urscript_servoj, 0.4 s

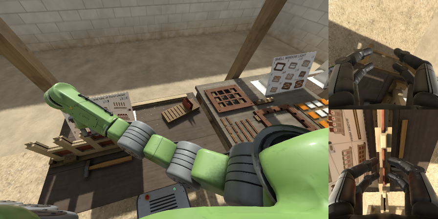R joints -50 48 31 30 126 141 -5, 465 263 995, -1 0 -100, -100 0 1, 17, tips 18 -17 146, 18 17 146, -18 16 146, -18 -16 146. L joints 72 45 11 50 139 120 -92, 278 787 904, 5 14 -99, 94 34 9, 42, tips 18 29 146, 18 -30 147, -18 -29 147, -18 29 147. Torso joints 705. Base. Head -14 53. Camera 105 -13 1544, 59 -15 -80, -24 -97 0
servoj([-0.8694, 0.8416, 0.5339, 0.5302, 2.2010, 2.4565, -0.0822]) # right
rq_move(220) # right
set_thumb([0.018, -0.017, 0.146]) # right
set_index([0.018, 0.017, 0.146]) # right
set_middle([-0.018, 0.016, 0.146]) # right
set_ring([-0.018, -0.016, 0.146]) # right
servoj([1.2486, 0.7829, 0.1866, 0.8782, 2.4309, 2.0920, -1.6076]) # left
rq_move(170) # left
set_thumb([0.018, 0.029, 0.146]) # left
set_index([0.018, -0.030, 0.147]) # left
set_middle([-0.018, -0.029, 0.147]) # left
set_ring([-0.018, 0.029, 0.147]) # left
set_torso([0.705])
set_base([0.000, 0.000, 0.0000])
set_head([-0.2469, 0.9188])

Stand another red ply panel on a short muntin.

servoj([-0.8677, 0.8609, 0.5821, 0.4867, 2.1557, 2.5136, -0.1236]) # right
rq_move(234) # right
set_thumb([0.018, -0.012, 0.146]) # right
set_index([0.018, 0.011, 0.145]) # right
set_middle([-0.018, 0.011, 0.145]) # right
set_ring([-0.018, -0.011, 0.145]) # right
servoj([1.2488, 0.7818, 0.1872, 0.8792, 2.4308, 2.0926, -1.6081]) # left
rq_move(169) # left
set_middle([-0.018, -0.030, 0.146]) # left
set_ring([-0.018, 0.029, 0.146]) # left
set_base([0.000, 0.000, -0.0002])
